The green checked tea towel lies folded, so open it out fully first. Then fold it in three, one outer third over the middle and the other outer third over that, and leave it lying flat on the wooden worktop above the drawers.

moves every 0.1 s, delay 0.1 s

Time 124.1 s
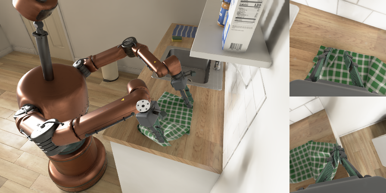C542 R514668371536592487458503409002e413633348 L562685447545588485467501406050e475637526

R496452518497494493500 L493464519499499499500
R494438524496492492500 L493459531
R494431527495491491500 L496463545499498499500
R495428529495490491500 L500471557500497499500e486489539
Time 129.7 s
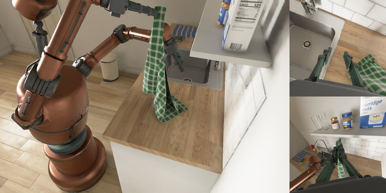C542 R506559446591534525526500404002e404597385 L558664508551585487477500403050e457633569

hold
hold
hold
hold
hold
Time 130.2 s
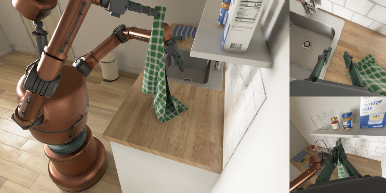C542 R506559446591534525526500404002e404597385 L558664508551585487477500403050e457633569

hold
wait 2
R491508495500502500500
R482517489500505501500
R470530481500508503500
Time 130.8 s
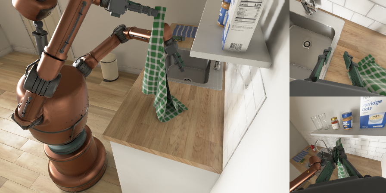C542 R505560446591534524525500403002e403598382 L558664508551585487477500403050e457633569

R461538474500510504500
R456545471499511506500
R455548470499512506500
R456550470499513507500e472500466
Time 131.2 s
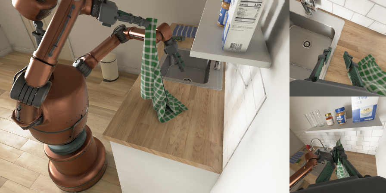C542 R493571439592536514515500401002e396598368 L558664508551585487477500403050e457633569

R457551470499513508500
R458553470500514509500
R460553470500514509500
R461555469500514509500
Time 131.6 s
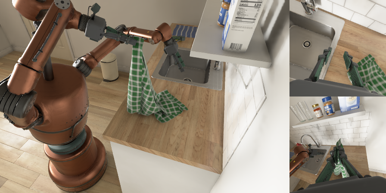C542 R480587430591542502502501400002e387599358 L558664508551585487477500403050e457633569

R462555469500514510500 L499500498
R463556469500514510500 L496502485500502500500
R464557470501513510500e484506482 L491505469501504500500
R466558469501513511500e485507482 L485509448501506501500
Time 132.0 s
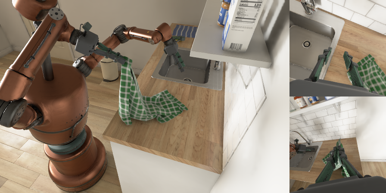C542 R469604421586550490487501401002e382601351 L558664506551585487476499403050e457633568

R468558469502512511500 L480512433501507501500
R469559469502512511500 L478513423501508502500e515493471
R471558470502511511500 L476514419501509502500e517493466
R475551474502510510500 L476514418501510502500e518493462
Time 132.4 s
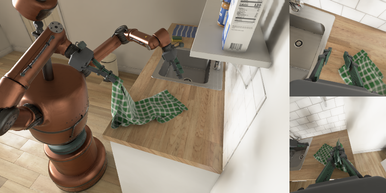C542 R459622412579559480475501403002e378605345 L552668487549586484469500405050e462632560

R480540479502508508500 L475515417500510502500e518496461
R487526486501505506500 L476515417500510502500e518496457
L476515419500509502500e517497455
L479513429500508501500
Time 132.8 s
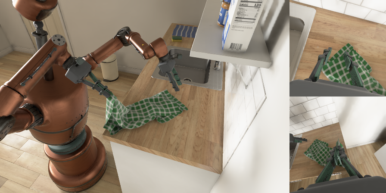C542 R453634406572565476467501405002e376607342 L544672462545587480459500409050e467630547

L483510443500506501500
L489506464
hold
hold
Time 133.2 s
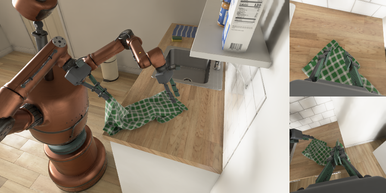C542 R452635405571566475467500406002e376607342 L539675445543588478454501411050e470630538

hold
hold
L500500500500501500500
R499500500
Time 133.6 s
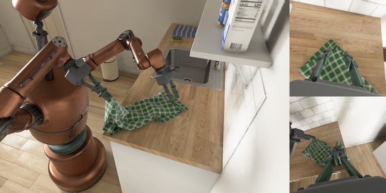C542 R452635405571566475467500406002e376607342 L539676444543588478453500412050e470630538

hold
hold
L499499500
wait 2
L500507499
L501517497500501500500
L502529495500502500500
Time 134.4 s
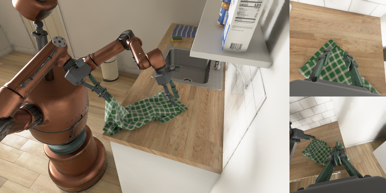C542 R452635405571566475467500406002e376607342 L539676444542588478453500412050e471631538

L503536494500503500500e506513500
L502535494500503500500e505512501
L501530495499503500500
L501519497
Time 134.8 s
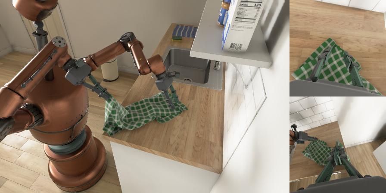C542 R452635405571566475467500406002e376608342 L540687442542588477450500413050e472635538

hold
hold
hold
hold
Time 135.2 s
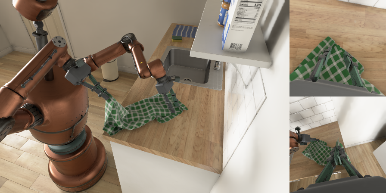C542 R452635405571566475467500406002e376607342 L540690441541588475449500414050e473636538

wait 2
L500501500
L500503500501501500500
L500505500
L499506500
L499506500
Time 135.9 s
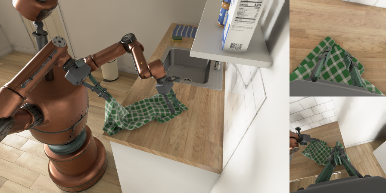C542 R452635405571566475467500406002e376607342 L540691441541588476449500414050e473637538

L499505500
L500505500
L500506500
L500506500
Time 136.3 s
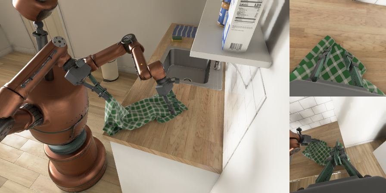C542 R452635405571566475467500406002e376607342 L540693441541588476449500414050e473637538

L500506500
L500506500
L500500500
hold
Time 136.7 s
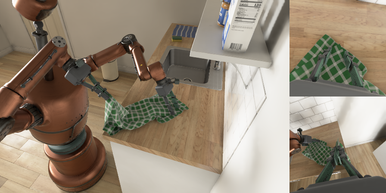C542 R452635405571566475467500406002e376607342 L540694441542588476448501414050e474638538

hold
hold
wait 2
L499500500500500500460
L499500501500500500490
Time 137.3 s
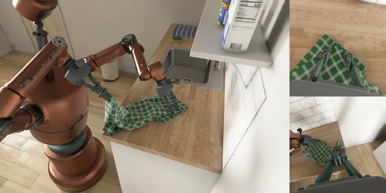C542 R452635405571566475467500406002e376607342 L540694441541588476449501414050e474638538

L498499501500500500490
L498499501500500500490
L498499501500500500490
L499499501500500500490
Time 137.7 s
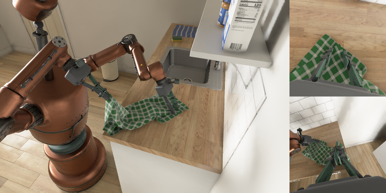C542 R452635405571566475467500406002e376607342 L540694441541588476448501414034e473638538

L500499500500500500490
L500500500499500500490
L500500500499500500490
L499500500500500500492
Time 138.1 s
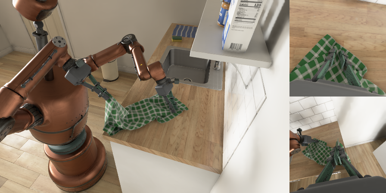C542 R452635405571566475467500406002e376607342 L540694441541588476448500414015e473638539

L499499500500500500493
L499499500500500500495
hold
L500500500
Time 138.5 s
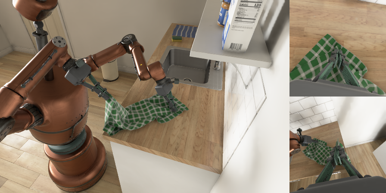C542 R452635405571566475467500406002e376607342 L539693441541588476448500414002e473638539

hold
L500500500
hold
R500499500 L499497501500499500500
R500495501 L498486505500496498500
R501489502500499500500 L497472511499491497500
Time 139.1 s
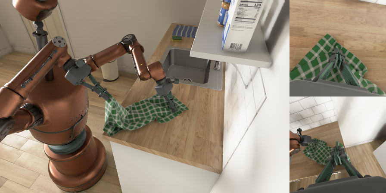C542 R452635405571566475467500406002e376607342 L539693442541588476449500414002e473638539

R502482503500498500500 L495454517498486495500
R503477504500497500500 L494440523498482494500e484473510
R503474504500496500500 L493432528498480493500e482470510
R503473504500495499500 L491430532498480493500e480469511
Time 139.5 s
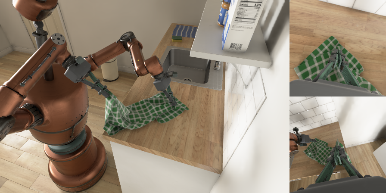C542 R453630406571566477469500405002e376606343 L538680447549585480461501408002e469631542

R502472504500495499500 L487432536498481493500
R501472504499494498500 L484435541498484492500
R500471504499494498500 L481438544499486491500
R500471504499493498500 L481439547500488491500
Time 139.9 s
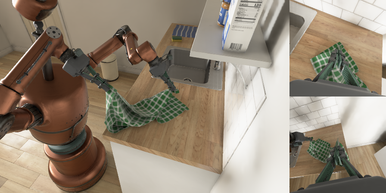C542 R454621407573566481475500403002e376605343 L535659458558580488480500402002e463624548

R499471504500493498500 L480439548500488491500e475484527
R499471504500493498500 L479439549500489491500e475485526
R499471504500493498500 L479440549500489491500e475486524
R499471504500492497500 L479441549500489491500e476488523
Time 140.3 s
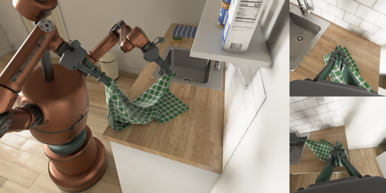C542 R454613409575564486482500402002e375605344 L529641472567574495492501400002e455619557

R498471505500492497500 L479441549500489491500e477490521
R498472504500492497500 L478442549500490491500e477492522
R496472505500491497500 L475444550500492490500
R494472506500491496500 L472447552501495489500
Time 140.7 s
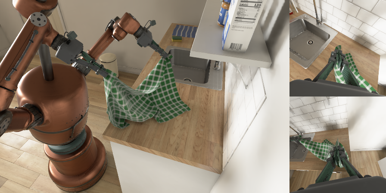C542 R454604410578562493490500400002e374604344 L523623487574567502503500400002e448617564

R492473507500490496500 L470449554501497488500
R491473507500489496500 L469451554501498487500
R490474507500489496500 L468452555501499487500
R490474507500489495500e493500497 L468452554502499487500
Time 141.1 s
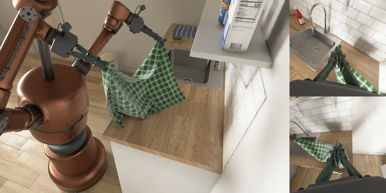C542 R451596412581559501501500400002e373604343 L514607504582557505506500400002e441619575

R490474507500489495500e493499498 L467453555502499488500
R488474508500490495500 L465454553502500488500
R485476508500491496500 L460459552501500489500
R482479509 L455464550501500491500e483516522
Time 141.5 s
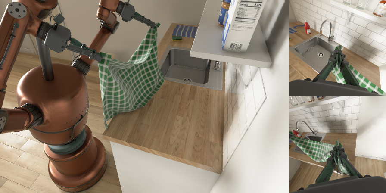C542 R448588414583555510512500401002e371604343 L505593520589545505506500400002e434623584

R479482510500496499500 L448470549501499493500e485515519
R476483510 L445475546501499495500
R478487509 L450481539500499496500
R482490508 L459485531
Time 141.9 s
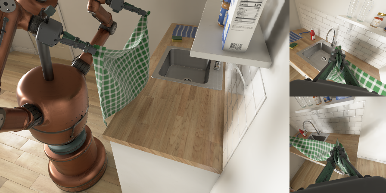C542 R442582417583554514516500401002e369602345 L490584535592538505506500400002e429628590

R488494505 L473491520
hold
hold
hold
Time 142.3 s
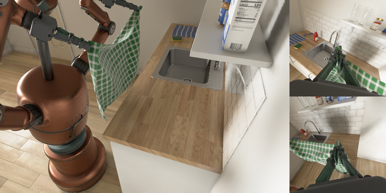C542 R439580419583554514516500401002e369601346 L481581542593536505506500400002e427629592

R499499500
hold
hold
hold
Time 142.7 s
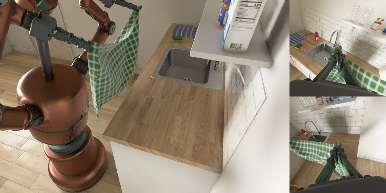C542 R439580419583554514516500401002e369601346 L481581542593537506506500400002e427628592

hold
hold
hold
hold
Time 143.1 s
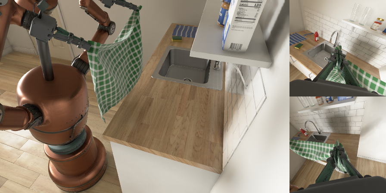C542 R439580419583554514516500401002e369601346 L481581542593537506506500400002e427628592

hold
hold
hold
hold
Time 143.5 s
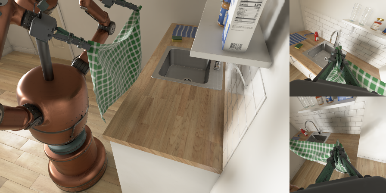C542 R439580419583554514516500401002e369601346 L481581542593537506506500400002e427628592

hold
hold
hold
hold
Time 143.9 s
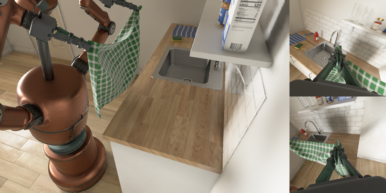C542 R439580419583554514516500401002e369601346 L481581542593537506506500400002e427628592

hold
hold
hold
hold
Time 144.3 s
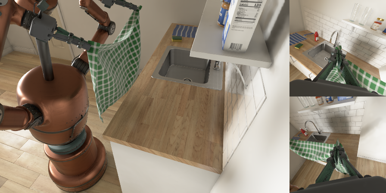C542 R439580419583554514516500401002e369601346 L481581542593537506506500400002e427628592

hold
hold
hold
hold
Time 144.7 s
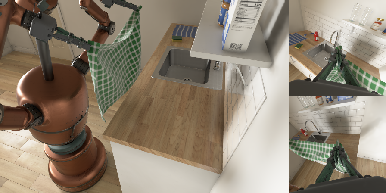C542 R439580419583554514516500401002e369601346 L481581542593537506506500400002e427628592

hold
hold
hold
hold
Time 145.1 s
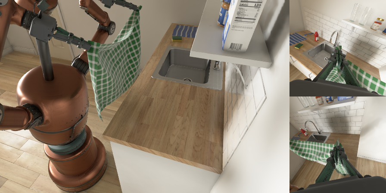C542 R439580419583554514516500401002e369601346 L481581542593537506506500400002e427628592

hold
hold
hold
hold
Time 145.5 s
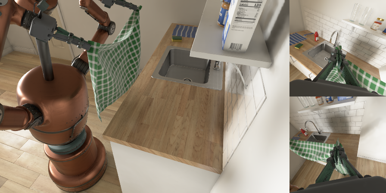C542 R439580419583554514516500401002e369601346 L481581542593537506506500400002e427628592

hold
hold
hold
hold
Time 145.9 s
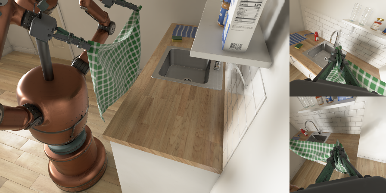C542 R439580419583554514516500401002e369601346 L481581542593537506506500400002e427628592

hold
hold
hold
hold
